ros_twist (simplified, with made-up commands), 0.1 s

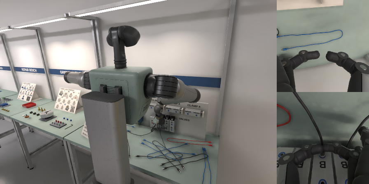R 513 -43 54, 25 2 -97, -12 99 -1, 0, tips 0 -8 128, 23 78 145, 0 4 130, -23 78 145. L 456 500 204, 7 -3 -100, 34 94 0, 11, tips 0 15 129, 23 -101 130, 0 -14 131, -23 -101 130. Base. Camera -593 -458 793, 83 47 -31, 48 -88 -5

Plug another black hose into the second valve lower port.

right_twist: {linear: {x: 0.028, y: 0.005, z: 0.001}, angular: {x: 0.00, y: 0.00, z: 0.00}}
right_gripper: {position: 0.000}
right_thumb: {thumb_x: 0.000, thumb_y: 0.000, thumb_z: 0.000}
right_index: {index_x: 0.000, index_y: 0.000, index_z: 0.000}
right_middle: {middle_x: 0.000, middle_y: 0.000, middle_z: 0.000}
right_ring: {ring_x: 0.000, ring_y: 0.000, ring_z: 0.000}
left_twist: {linear: {x: 0.000, y: 0.000, z: 0.000}, angular: {x: 0.00, y: 0.00, z: 0.00}}
left_gripper: {position: 0.011}
left_thumb: {thumb_x: 0.000, thumb_y: 0.000, thumb_z: 0.000}
left_index: {index_x: 0.000, index_y: 0.000, index_z: 0.000}
left_middle: {middle_x: 0.000, middle_y: 0.000, middle_z: 0.000}
left_ring: {ring_x: 0.000, ring_y: 0.000, ring_z: 0.000}
cmd_vel: {linear: {x: 0.000, y: 0.000}, angular: {z: 0.00}}
